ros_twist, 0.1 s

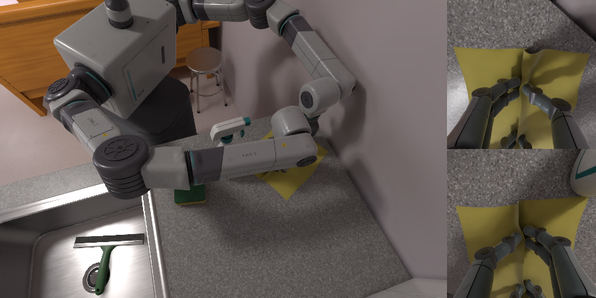R 666 -90 928, 2 -1 -100, -96 27 -2, 2, tips 0 -8 147, 12 11 148, -12 11 148. L 700 32 928, 3 -1 -100, 96 -27 3, 3, tips 0 10 146, 12 -10 147, -12 -10 147. Camera 664 -423 1602, -23 41 -88, 88 47 -1

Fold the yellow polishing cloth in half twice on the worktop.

right_twist: {linear: {x: 0.005, y: -0.001, z: 0.007}, angular: {x: 0.00, y: 0.00, z: 0.00}}
right_gripper: {position: 0.000}
right_thumb: {thumb_x: 0.000, thumb_y: 0.055, thumb_z: -0.023}
right_index: {index_x: 0.000, index_y: -0.018, index_z: -0.022}
right_middle: {middle_x: 0.000, middle_y: -0.017, middle_z: -0.024}
left_twist: {linear: {x: 0.000, y: 0.000, z: 0.000}, angular: {x: 0.00, y: 0.00, z: 0.00}}
left_gripper: {position: 0.000}
left_thumb: {thumb_x: 0.000, thumb_y: 0.000, thumb_z: 0.000}
left_index: {index_x: 0.000, index_y: 0.000, index_z: 0.000}
left_middle: {middle_x: 0.000, middle_y: 0.013, middle_z: 0.000}
